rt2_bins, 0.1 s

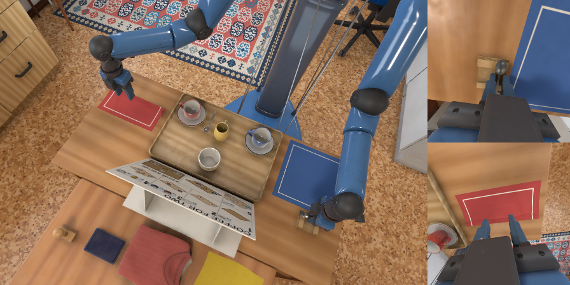R 475 -543 95, 0 7 -100, 1 -100 -7, 43. L 601 265 24, 0 0 -100, -100 0 0, 16. Base. Camera 891 -58 926, -41 -11 -91, -40 91 7

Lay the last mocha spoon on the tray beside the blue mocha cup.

0 128 128 128 128 128 128 138 128 128 128 128 128 128 254 128 128 128
